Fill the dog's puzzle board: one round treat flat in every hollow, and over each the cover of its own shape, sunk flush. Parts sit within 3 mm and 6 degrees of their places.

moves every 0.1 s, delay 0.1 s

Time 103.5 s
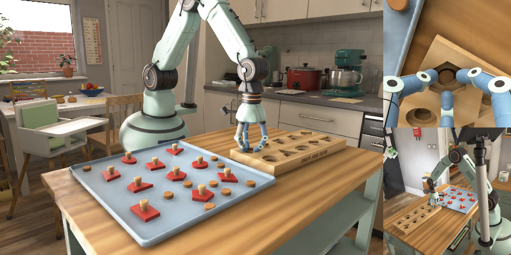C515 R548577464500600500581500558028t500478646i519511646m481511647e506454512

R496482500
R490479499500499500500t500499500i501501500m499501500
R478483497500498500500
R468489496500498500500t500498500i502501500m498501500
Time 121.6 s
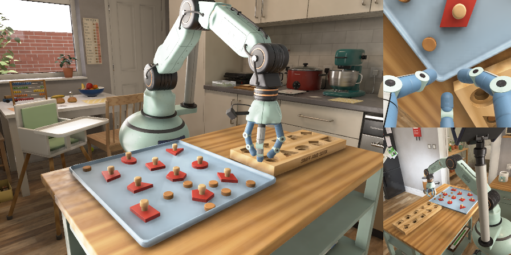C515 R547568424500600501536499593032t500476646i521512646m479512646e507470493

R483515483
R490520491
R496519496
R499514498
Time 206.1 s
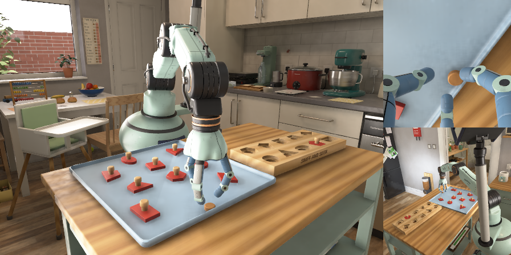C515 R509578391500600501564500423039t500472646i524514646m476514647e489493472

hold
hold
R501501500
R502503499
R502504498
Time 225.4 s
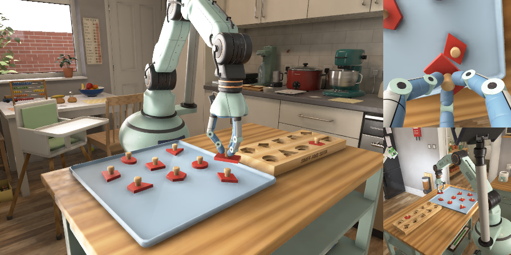C515 R527562422499600500600500491013t500486646i513508647m487507647e496464494

R541500530501488500500
R541502530501489500500
R542501530500489500500
R542499530500488499500
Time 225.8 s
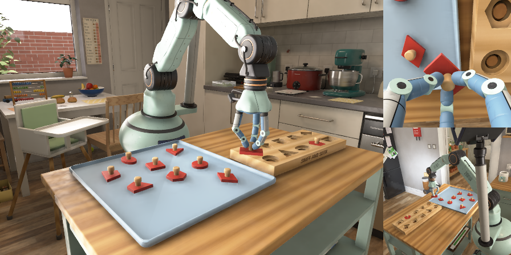C515 R545563435500600500600501509013t500486646i513508647m487507647e503461500

R542498530501488499500
R541498529501489500500
R541501530500489500500
R543502531500489499500
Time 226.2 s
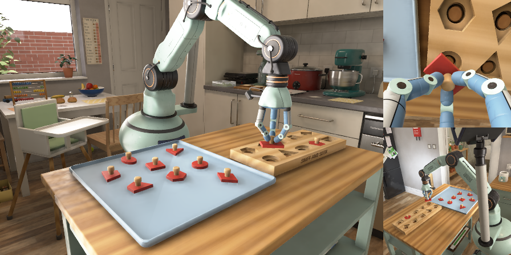C515 R563562448499600500597501526013t500486646i513508647m487507647e510461505

R542501530500489499500
R542500528500488500500
R541500526501488500500
R542501528501489499500
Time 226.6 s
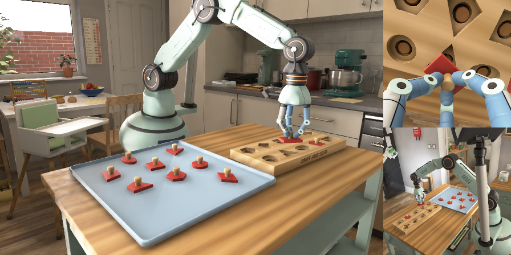C515 R582562460499600500591501543013t500486646i513508647m487507647e519464510

R543499531500489499500
R543498532500488500500
R542499531500489500500
R541501530500489499500
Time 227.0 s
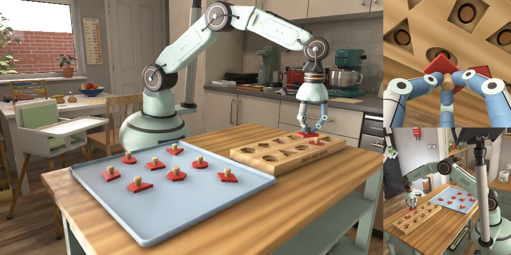C515 R603562475499600500581501559013t500486646i513508647m487507647e532472516

R542499529500489499500
R543498529500489500500
R539501528501489500500
R534505527501490499500
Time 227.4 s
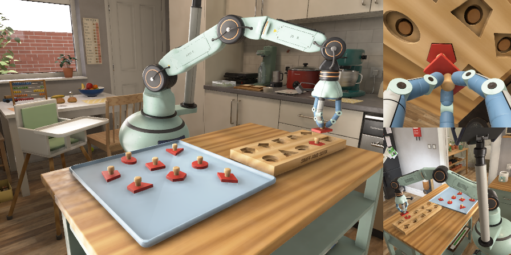C515 R621562488499600500570501572013t500486646i513508647m487507647e543484521

R527509522500492499500
R520511516500495499500
R511513508500497500500
R504513502
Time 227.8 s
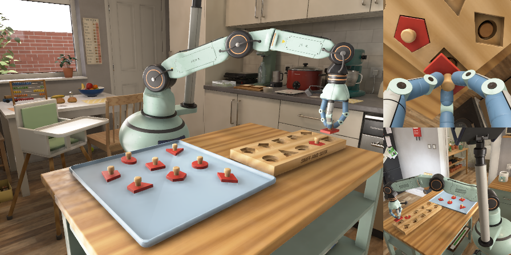C515 R630565495500600500563500577013t500486646i513508647m487507647e548493524

R501510500500500499500
R500507500
R499504500
R500503499
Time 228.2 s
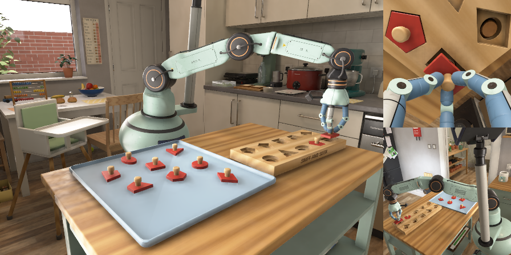C515 R630570495500600500563500578013t500486646i513508647m487507647e549495524

R500502499
R500502500
hold
hold
hold
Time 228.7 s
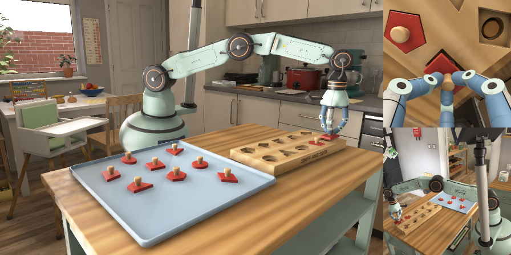C515 R630570495500600500563500578013t500486646i513508647m487507647e549495524

R498501500500499500500
R497502501
R499502501
R500502501
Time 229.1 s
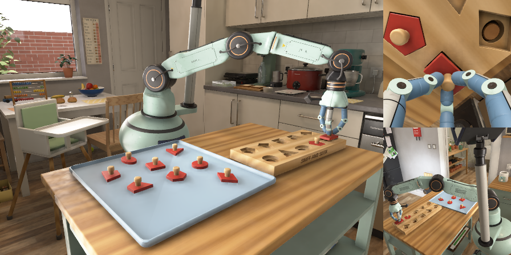C515 R629571495500600500562500578013t500486646i513508647m487507647e549494524

hold
R499500500
hold
hold
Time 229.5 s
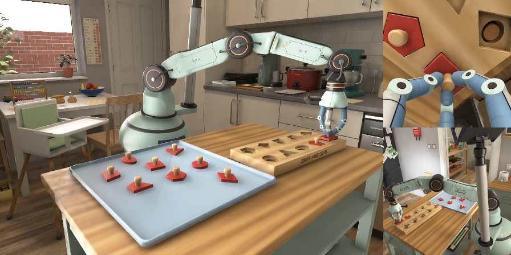C515 R629571495500600500562500578013t500486646i513508647m487507647e548494524

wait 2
R501500500
hold
R501501500
hold
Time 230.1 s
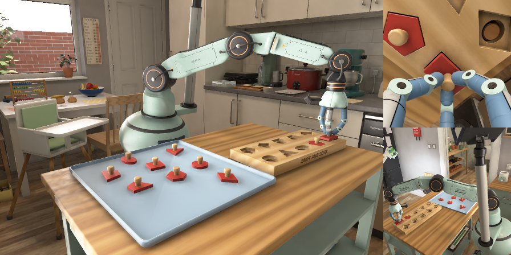C515 R630571495500600500562500578013t500486646i513508647m487507647e549494524

hold
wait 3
R500502499
R500503499
R500503500
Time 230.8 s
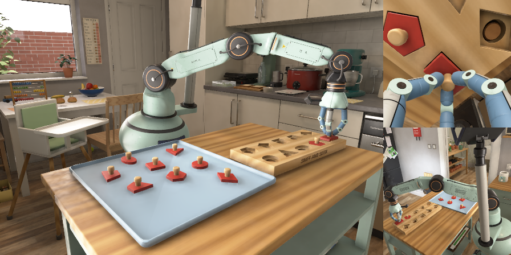C515 R630572495500600500562500578013t500486646i513508647m487507647e549495524

R500503500
R500504500i486493492m515492491
R501504500
hold
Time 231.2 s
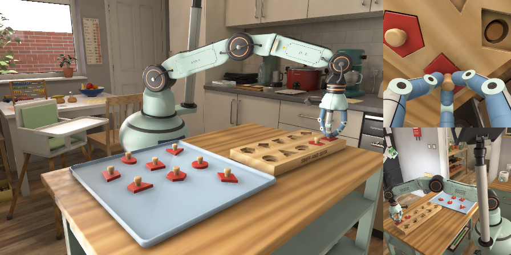C515 R630574495500600500562500578013t500486646i513508646m487507647e549495524

R500501500
hold
hold
Rt500508497i489495495m512494494
Rt500503499i496498498m504498498
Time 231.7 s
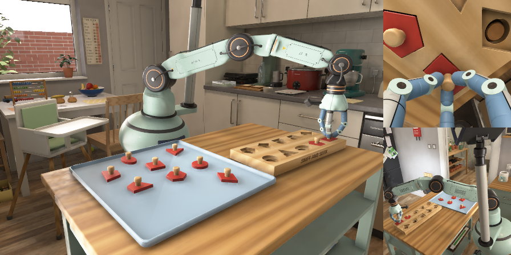C515 R630574495500600500562500578013t500486646i513508647m488507647e549496524

Rt500499500i501500500m499500500
Rt500497500i503502500m497502500
Rt500495500i504502500m496502500
Rt500490499i508505499m491505499
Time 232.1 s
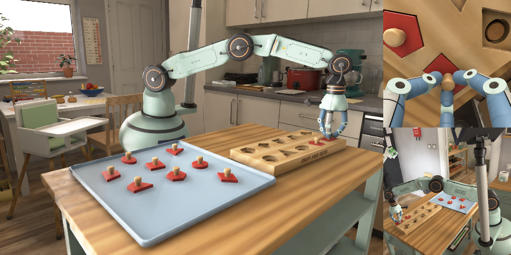C515 R630574495500600500562500578019t500483647i516509647m485509647e549496524

Rt500492500i506503500m493504500
Ri503502500m496503500
Rt500499500m499501500
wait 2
R500495500
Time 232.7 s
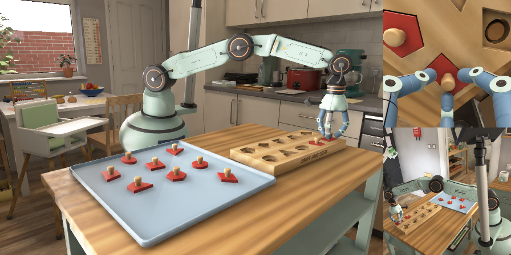C515 R630574495500600500562500578033t500476646i521512647m479512647e549496524

R499489500
R496482498500501500500
R490480494500502500500
R479483485500505500500
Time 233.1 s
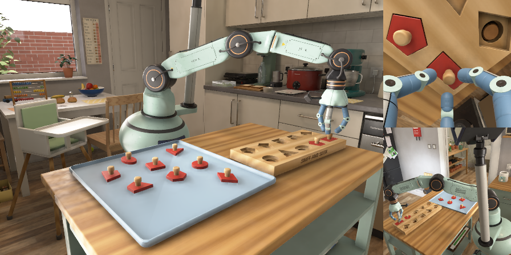C515 R629569495500600500563500578033t500476646i521512647m479512647e548493524

R469490478500509500500
R461495474500510501500
R458497473500511501500
R457496473500511500500
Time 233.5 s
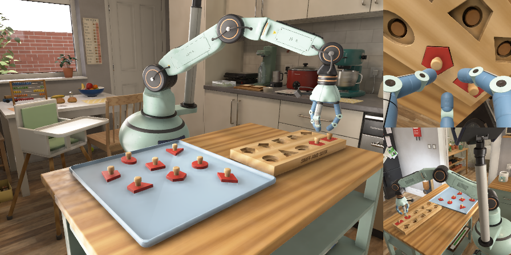C515 R615565485500600500572500569033t500476646i521512647m479512647e540480520

R456495472500512500500
R458497471500511501500
R459500470500511501500
R458501471500511500500
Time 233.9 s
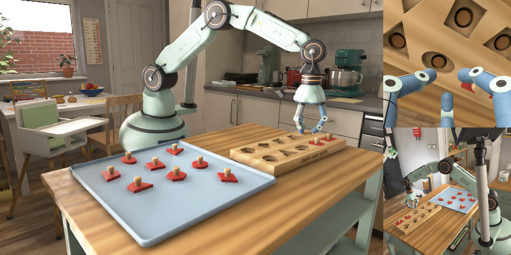C515 R596563473500600500583500555033t500476646i521512647m479512647e528469516

R457501472500511500500
R456500472500512501500
R457500472500512501500
R459500472500511501500
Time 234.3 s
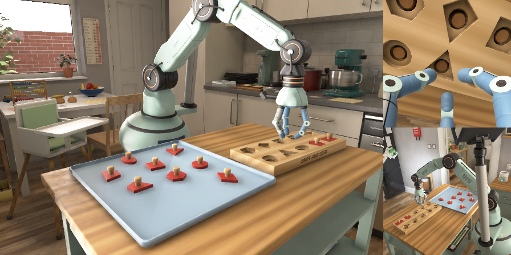C515 R577564460501600500592499540033t500476646i521512647m479512647e518463511

R460501472500511501500
R459500472500511500500
R458500473500511500500
R456500473500511501500
